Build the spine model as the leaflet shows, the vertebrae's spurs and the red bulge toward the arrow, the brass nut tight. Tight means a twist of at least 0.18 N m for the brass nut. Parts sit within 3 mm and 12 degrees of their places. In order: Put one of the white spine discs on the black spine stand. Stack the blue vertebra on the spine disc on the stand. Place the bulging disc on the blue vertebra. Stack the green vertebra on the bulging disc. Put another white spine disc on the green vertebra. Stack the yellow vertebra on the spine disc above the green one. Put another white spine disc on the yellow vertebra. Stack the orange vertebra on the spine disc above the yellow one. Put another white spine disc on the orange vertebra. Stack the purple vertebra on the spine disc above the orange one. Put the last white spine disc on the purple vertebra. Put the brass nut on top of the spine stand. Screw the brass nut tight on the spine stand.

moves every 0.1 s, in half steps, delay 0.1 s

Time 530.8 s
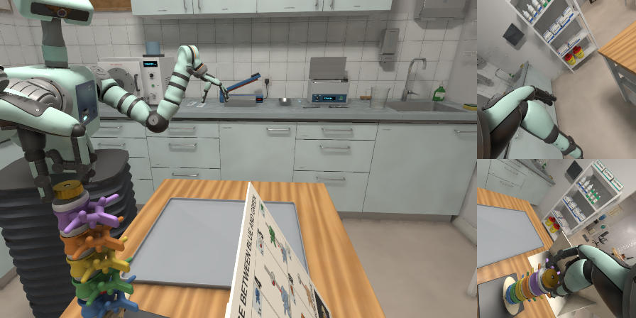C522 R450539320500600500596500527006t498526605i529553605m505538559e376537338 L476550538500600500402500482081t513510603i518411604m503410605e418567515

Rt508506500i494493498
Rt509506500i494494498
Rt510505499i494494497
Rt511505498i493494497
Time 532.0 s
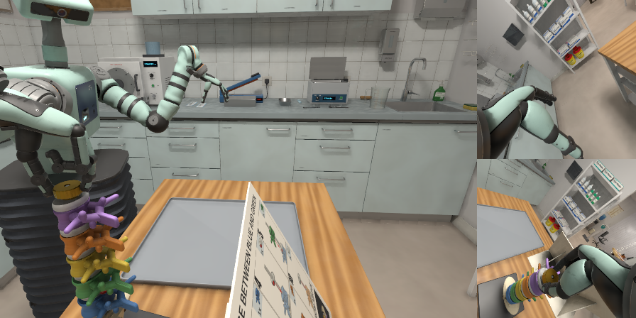C522 R450539320500600500596500527017t514520605i512560606m505538559e376537338 L476550538500600500402500482081t513510603i518411604m503410605e418567515

Rt493498499i506502499
Rt487502500i513498500
Rt483507500i516494500
Rt488509499i511492500
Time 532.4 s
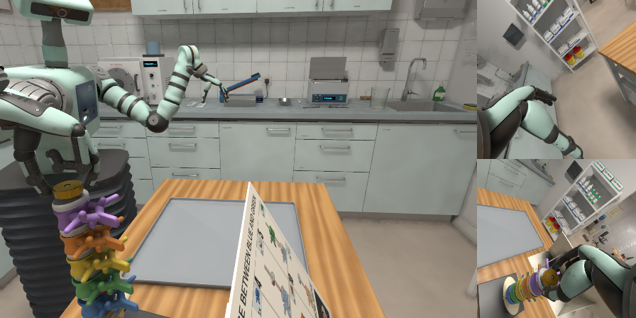C522 R450539320500600500596500527019t505518605i521561605m505538559e376537338 L476550538500600500402500482081t513510603i518411604m503410605e418567515

Rt496509499i504492499
Rt504510500i497491499
Rt508510500i494490498
Rt509507501
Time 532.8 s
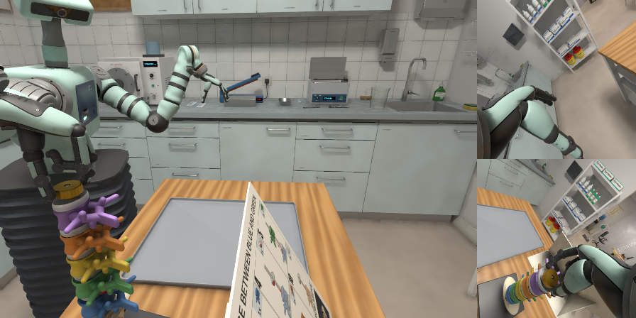C522 R450539320500600500596500527006t498527605i528552605m505538559e376537338 L476550538500600500402500482081t513510603i518411604m503410605e418567515

Rt509506500i495493498
Rt509506499i494494498
Rt510506499i493494498
Rt511506498i492495497
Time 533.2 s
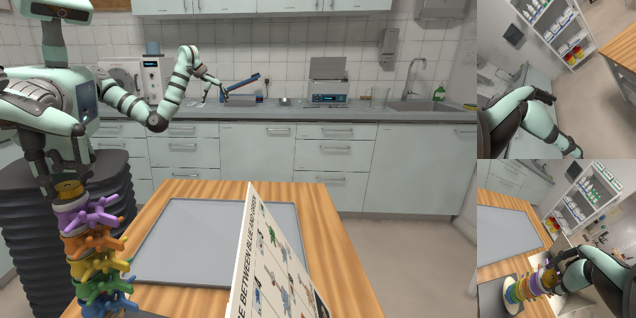C522 R450538320500600500596500527009t501525605i524554605m505538559e376537338 L476550538500600500402500482081t513510603i518411604m503410605e418567515

Rt512507498i492494497
Rt512508498i492493498
Rt512509498i494492498
Ri496491498
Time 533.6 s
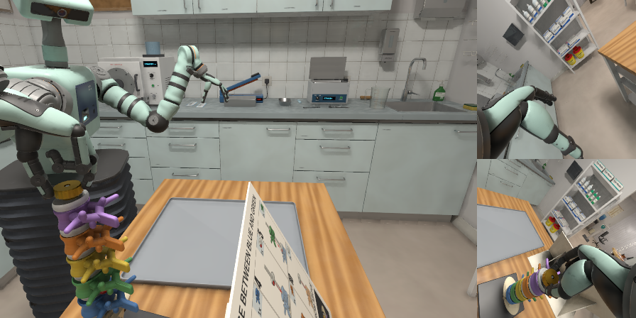C522 R450539320500600500596500527015t509521605i515558605m505538559e376537338 L476550538500600500402500482081t513510603i518411604m503410605e418567515

Rt505500500i497500500
Rt503497500i498503500
Rt502496500i499504500
Rt497498499i504503499
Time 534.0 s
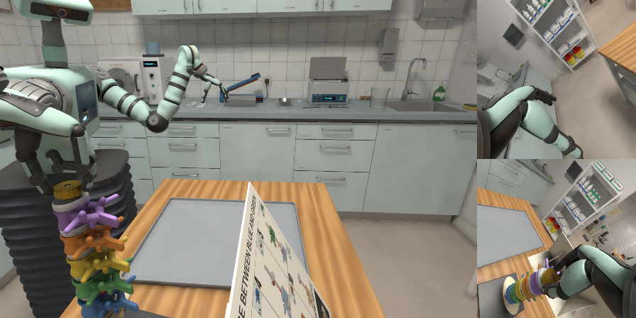C522 R450539320500600500596500527019t514518605i512561606m505538559e376537338 L476550538500600500402500482081t513510603i518411604m503410605e418567515

Rt490501500i511500500
Rt484505500i515495500
Rt485508499i514493500
Rt493509499i507492500
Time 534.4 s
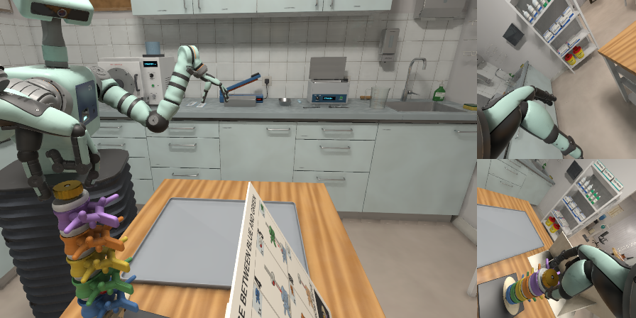C522 R450539320500600500596500527015t499520605i527558605m505538559e376537338 L476550538500600500402500482081t513510603i518411604m503410605e418567515

Rt501510500i499491499
Rt507511500i494489498
Rt509507500
Ri495493498
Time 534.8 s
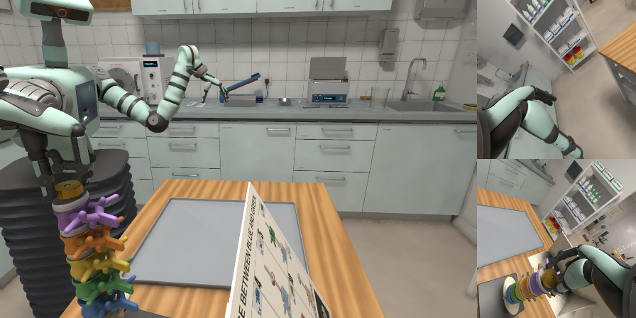C522 R450538320500600500596500527006t498527605i527552605m505538559e376537338 L476550538500600500402500482081t513510603i518411604m503410605e418567515

Rt509506500i494494498
Rt510506499i494494497
Rt511506498i493494497
Rt511507498i492494497
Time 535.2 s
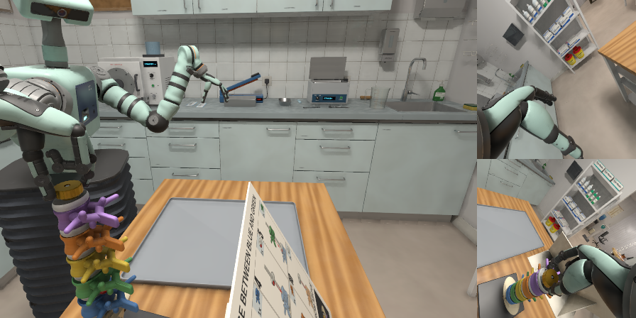C522 R450539320500600500596500527010t502524605i523555605m505538559e376537338 L476550538500600500402500482081t513510603i518411604m503410605e418567515

R497496502t511508498i492493498
Rt511509498i493492498
Ri495491498
Rt505500500i496500500
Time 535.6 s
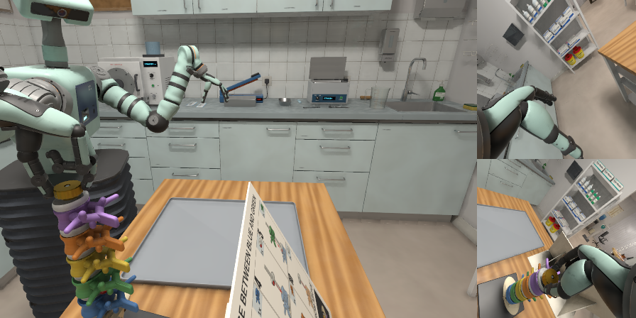C522 R450539320500600500596500527014t512521605i513558605m505538559e376537338 L476550538500600500402500482081t513510603i518411604m503410605e418567515

Rt503498500i498502500
Rt502496500i499504500
Rt499497499i501504499
Rt492499499i508502499
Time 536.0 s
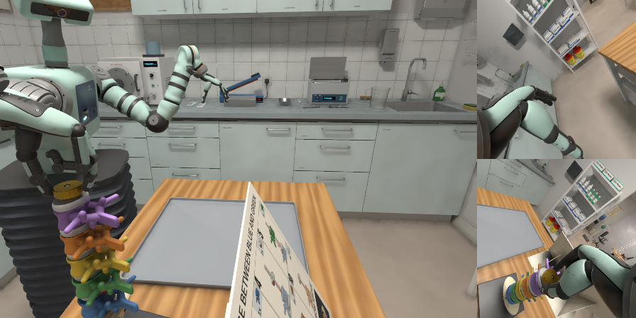C522 R450539320500600500596500527020t514518605i512562605m505538559e376537338 L476550538500600500402500482081t513510603i518411604m503410605e418567515

Rt485503500i514497500
Rt484507500i516493501
Rt490508499i510492500
Rt498510499i502491499
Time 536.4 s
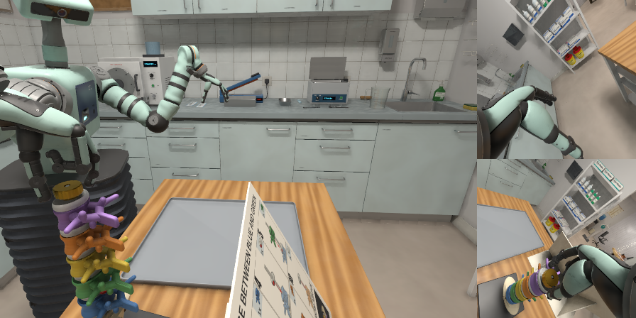C522 R450539320500600500596500527013t497522605i529557606m505538559e376537338 L476550538500600500402500482081t513510603i518411604m503410605e418567515

Rt505511500i495490498
Rt508510500i494490498
Rt508506500i495493498
Rt509505500i495494498
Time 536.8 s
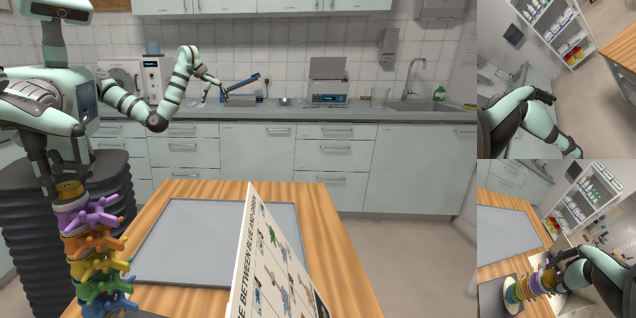C522 R450539320500600500596500527005t499528605i527552605m505538559e376537338 L476550538500600500402500482081t513510603i518411604m503410605e418567515

Rt509504500i494495498
Rt511505499i494495498
Rt511506499i493495498
Rt512507498i493494498
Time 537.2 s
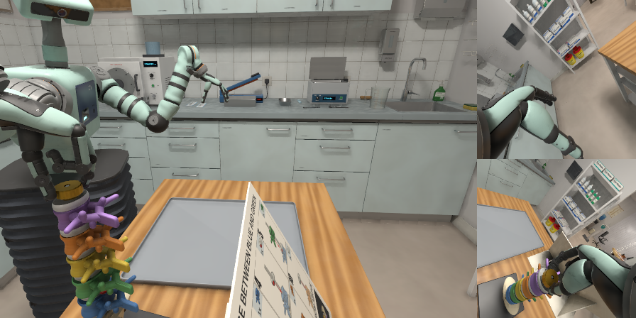C522 R450539320500600500596500527010t503524605i522555605m505538559e376537338 L476550538500600500402500482081t513510603i518411604m503410605e418567515

Rt511508498i493493498
Rt510509497i494492497
Rt509510497
Rt504499500i497502500
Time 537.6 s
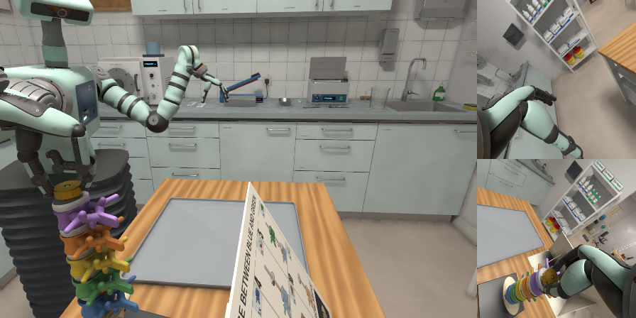C522 R450539320500600500596500527014t512521605i513557605m505538559e376537338 L476550538500600500402500482081t513510603i518411604m503410605e418567515

Rt503496500i499505500
Rt501496500i500505500
Rt495497500i505503500
Rt488501500i512499500
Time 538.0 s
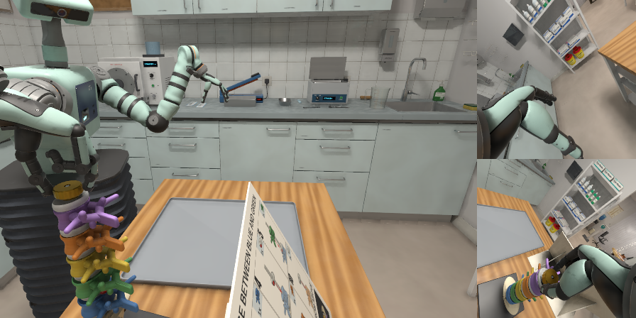C522 R450539320500600500596500527020t513517605i513562605m505538559e376537338 L476550538500600500402500482081t513510603i518411604m503410605e418567515

Rt483506500i515494500
Rt486508499i513493500
Rt494509499i505492500
Rt503510500i498491499
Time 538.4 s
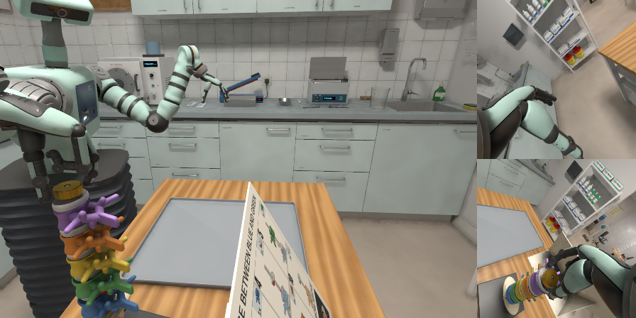C522 R450539320500600500596500527011t496524605i529556605m505538559e376537338 L476550538500600500402500482081t513510603i518411604m503410605e418567515

Rt508511500i494489498
Rt509507500i495492498
Ri495494498
Rt509505500i495494498
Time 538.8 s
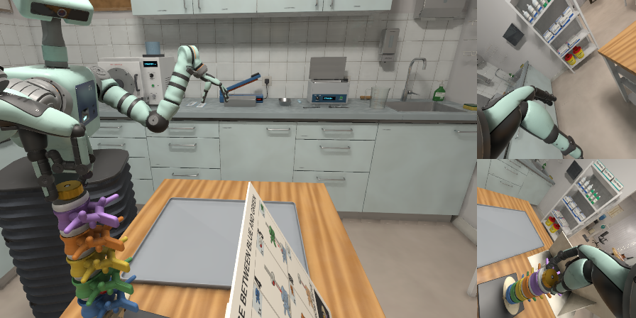C522 R450539320500600500596500527005t499527605i526552605m505538559e376537338 L476550538500600500402500482081t513510603i518411604m503410605e418567515

Rt510505499i494495498
Rt511505499i493495498
Rt512506498i492495497
Rt512507498i492494498
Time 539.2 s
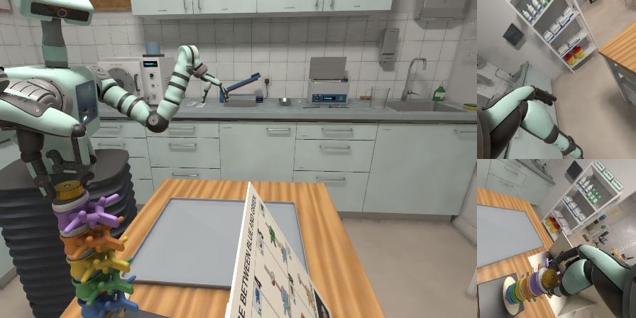C522 R450539320500600500596500527011t504523605i520556606m505538559e376537338 L476550538500600500402500482081t513510603i518411604m503410605e418567515

Rt511508498i493493498
R497496502t510510498
Rt505500500i497501500
Rt503497500i498503500
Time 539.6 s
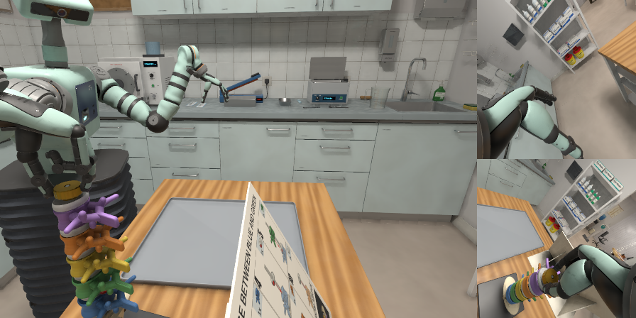C522 R450539320500600500596500527015t513521605i513558606m505538559e376537338 L476550538500600500402500482081t513510603i518411604m503410605e418567515

Rt502496499i499505499
Rt498497499i502503499
Rt491499500i509501500
Rt485504500i515496500
